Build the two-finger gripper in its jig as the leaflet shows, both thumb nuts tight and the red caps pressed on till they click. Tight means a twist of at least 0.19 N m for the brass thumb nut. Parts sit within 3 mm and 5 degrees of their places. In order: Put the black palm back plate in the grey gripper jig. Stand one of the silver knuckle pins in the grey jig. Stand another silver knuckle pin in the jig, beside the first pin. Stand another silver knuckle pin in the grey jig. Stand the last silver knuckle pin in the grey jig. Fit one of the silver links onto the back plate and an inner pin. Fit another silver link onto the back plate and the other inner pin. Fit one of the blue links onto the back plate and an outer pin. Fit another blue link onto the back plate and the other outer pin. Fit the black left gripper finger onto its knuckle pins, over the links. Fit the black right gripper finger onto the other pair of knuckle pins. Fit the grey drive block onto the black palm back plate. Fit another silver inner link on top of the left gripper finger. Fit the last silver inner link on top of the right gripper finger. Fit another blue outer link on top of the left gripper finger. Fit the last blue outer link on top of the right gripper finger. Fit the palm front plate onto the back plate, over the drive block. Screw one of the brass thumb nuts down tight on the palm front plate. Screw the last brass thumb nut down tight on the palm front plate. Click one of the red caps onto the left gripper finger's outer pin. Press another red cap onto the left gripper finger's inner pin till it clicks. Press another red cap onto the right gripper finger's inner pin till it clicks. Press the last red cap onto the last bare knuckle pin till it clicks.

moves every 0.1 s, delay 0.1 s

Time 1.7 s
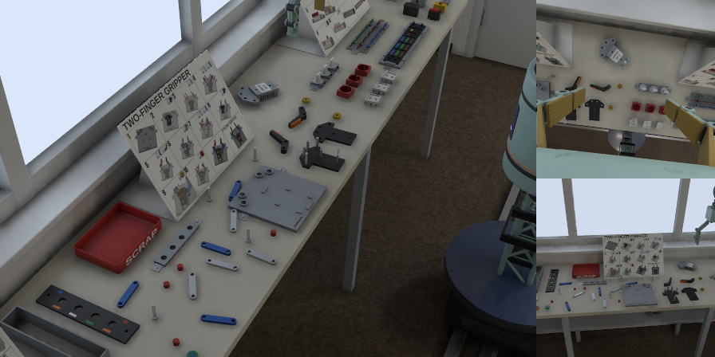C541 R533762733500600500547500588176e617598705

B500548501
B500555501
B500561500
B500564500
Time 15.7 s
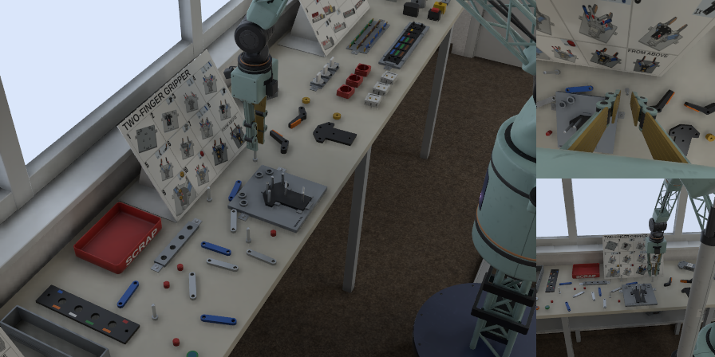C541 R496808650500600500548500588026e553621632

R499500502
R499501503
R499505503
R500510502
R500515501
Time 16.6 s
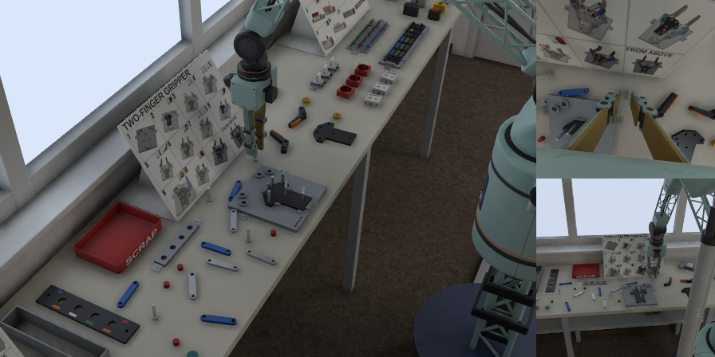C541 R495814651500600500548500588026e549626634

hold
hold
R500500500500500500474
hold
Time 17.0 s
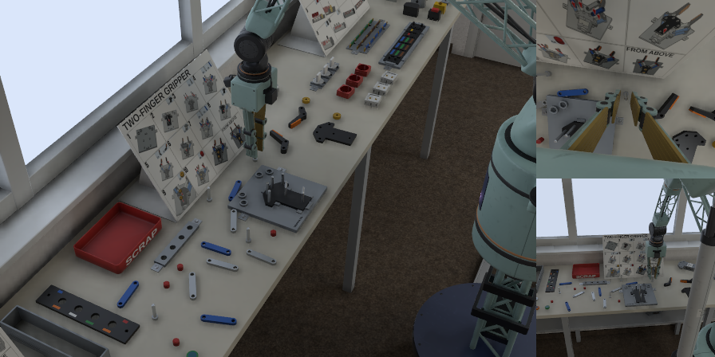C541 R495815651500600500548500588026e549627634

hold
hold
hold
hold
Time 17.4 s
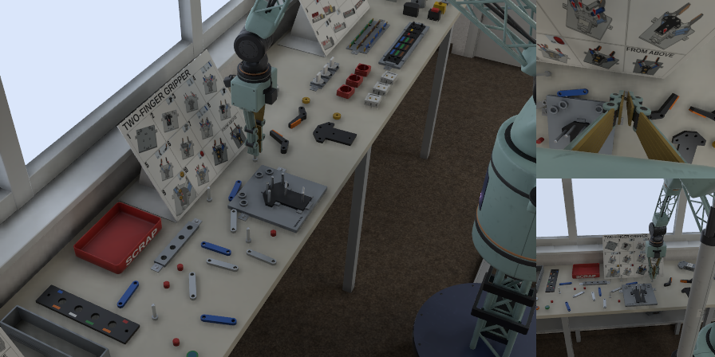C541 R495815651500600500548500588007e549627634

hold
hold
R500495500
R500488500
R500477497
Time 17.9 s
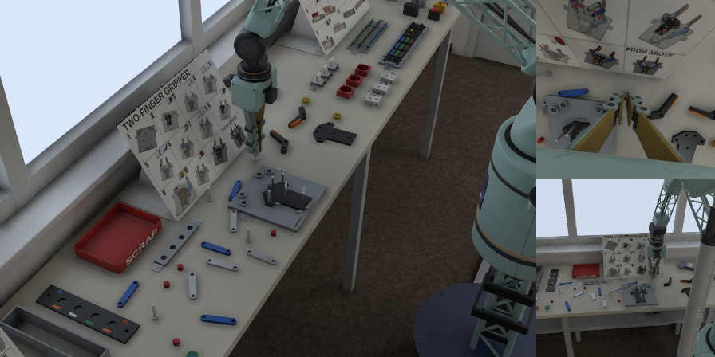C541 R495814651500600500548500588006e549626634

R499472491
R497477478
R495489464
R493498448
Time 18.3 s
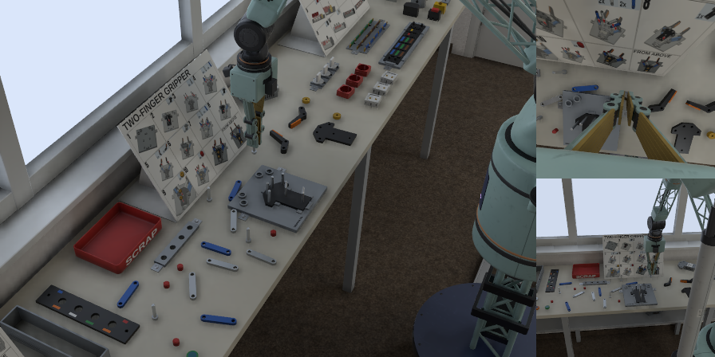C541 R494804645499600500548500588006e554619630

R492500437
R491501431
R491501432499499500500
R492503441
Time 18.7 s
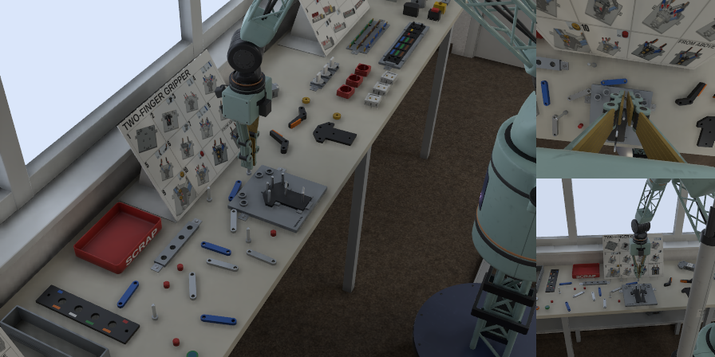C541 R491804620500600502548498588006e551618613

R494505452
R496508469
R498509482
R499507494
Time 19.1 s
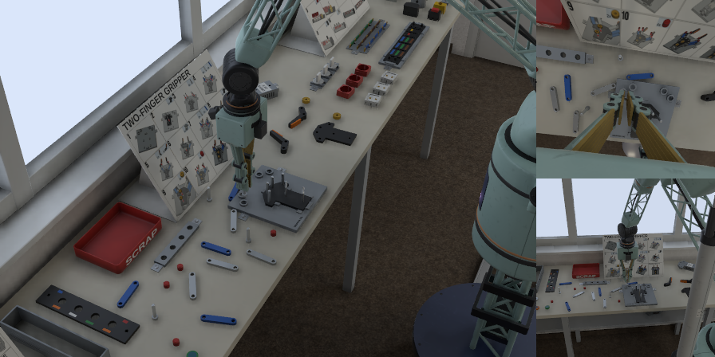C541 R488807602500600502547498588006e548620599

R499503499
R500500501
hold
hold
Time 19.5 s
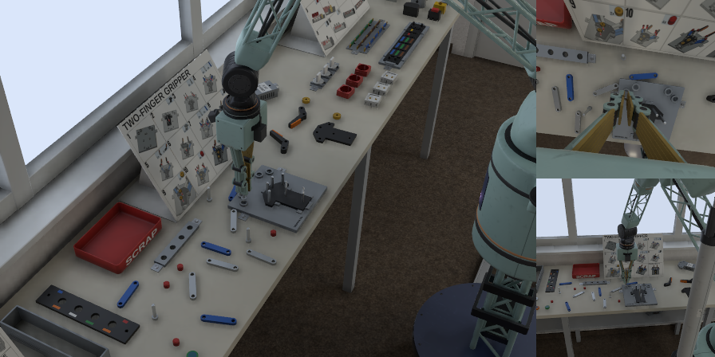C541 R488808601500600500547500588006e547621599

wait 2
R500502500
R500503500
R500505500
R500505500
R500506500
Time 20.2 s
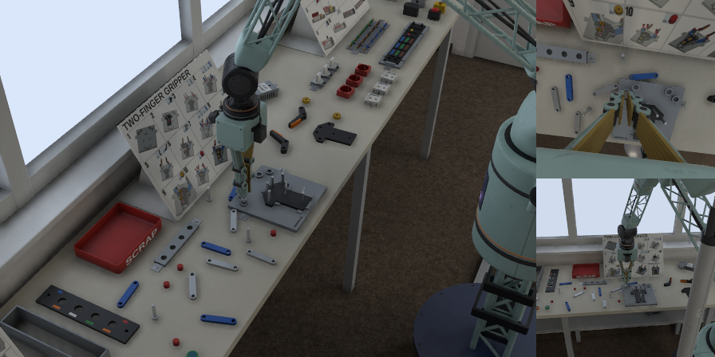C541 R488809601500600500547500588006e546622599

R500505500
R500505500
R500505500
hold
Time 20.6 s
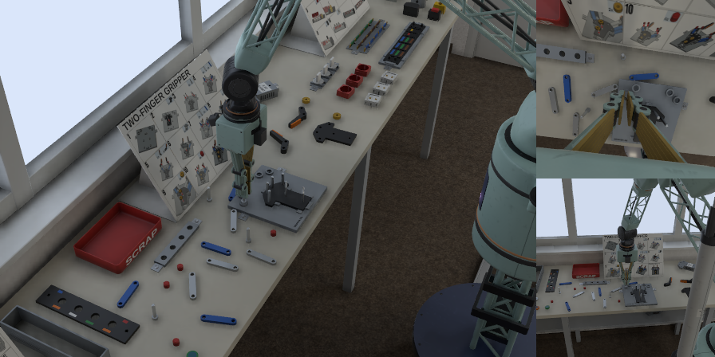C541 R488811601500600500547500588006e545623599

R500501500
hold
hold
hold
R500500500500500500512
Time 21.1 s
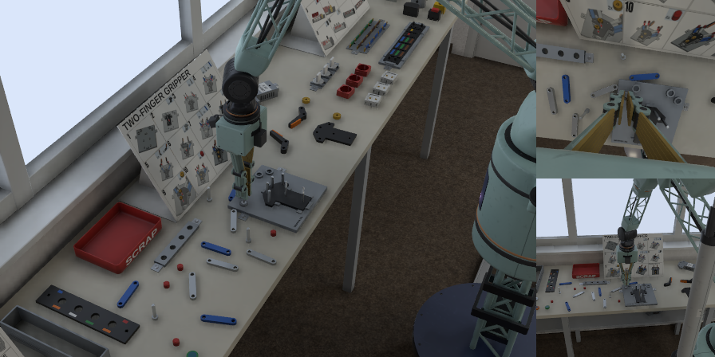C541 R488812601500600500547500588006e545624599

hold
hold
hold
hold
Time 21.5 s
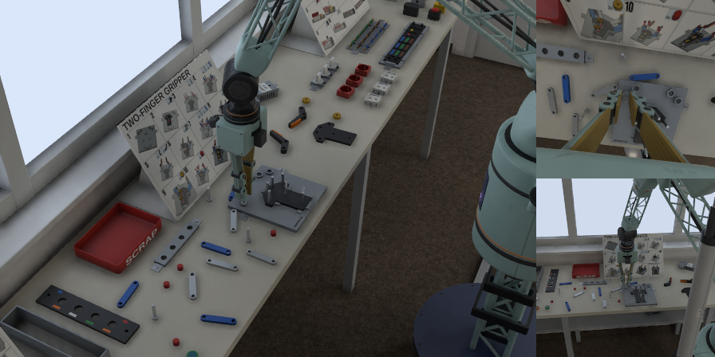C541 R488812601500600500547500588018e545624599

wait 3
R500497500
R500491500
R500485500
R500482500
R501486496
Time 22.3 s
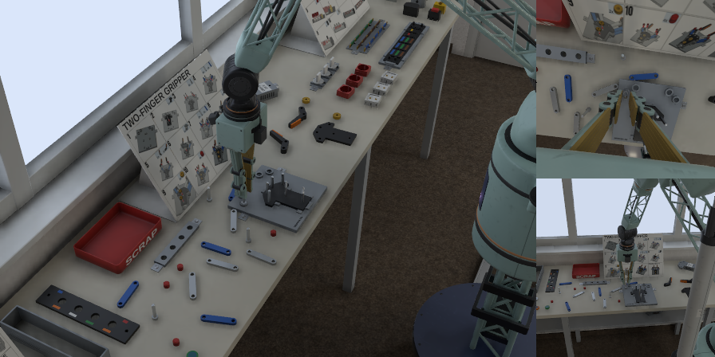C541 R488809601500600500547500588018e547622599

R502493489500502500500
R503500476500504500508
R504504460500506499500
R506504448500508499500
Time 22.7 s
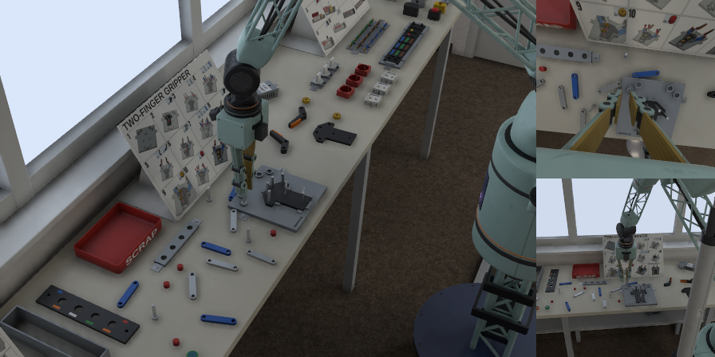C541 R488805597499600500550500587018e549619596

R507505443500509500500
R506504450499508500500
R504503462499506500500
R502501478499504500500
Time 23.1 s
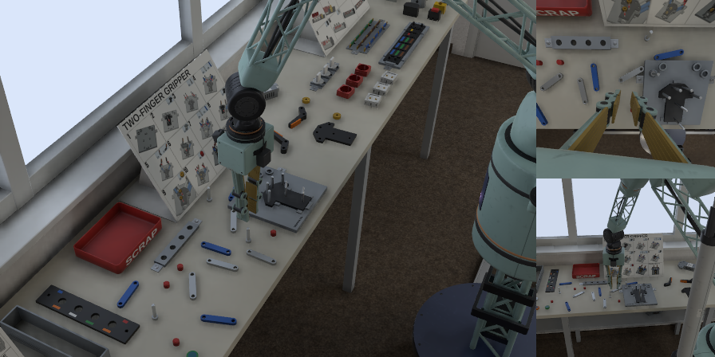C541 R491807575500600501560499580026e549620581

R501500491
R500500498
hold
hold
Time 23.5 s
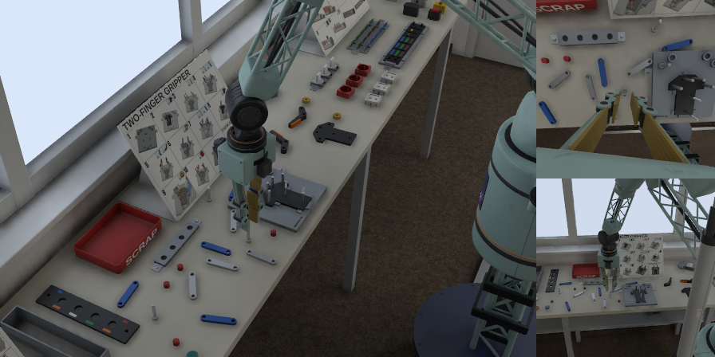C541 R491807570500600501562499578026e549620577

hold
hold
hold
R500503499
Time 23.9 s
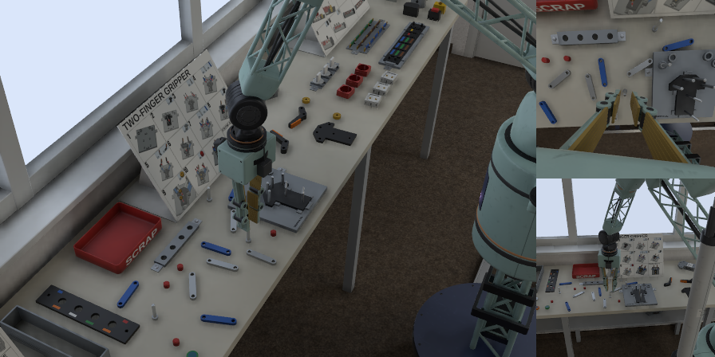C541 R491808570500600500562500578026e549620577

R499507498
R499514498
R500518499
R501516500
